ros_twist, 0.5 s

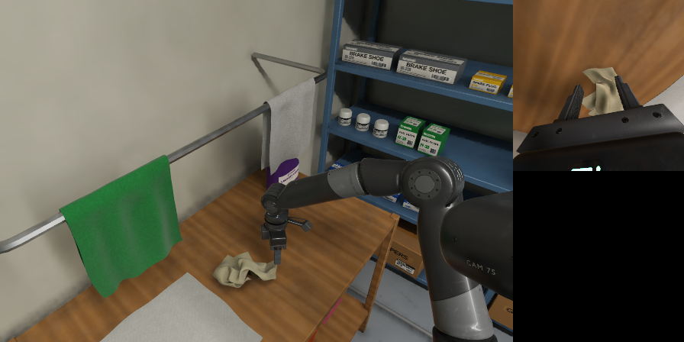R 517 323 911, 0 0 -100, -100 -1 0, 60. Camera -207 418 1760, 81 -5 -59, -7 -100 -2

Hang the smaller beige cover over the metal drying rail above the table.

twist: {linear: {x: 0.000, y: 0.021, z: -0.112}, angular: {x: 0.00, y: 0.00, z: 0.00}}
gripper: {position: 0.056}
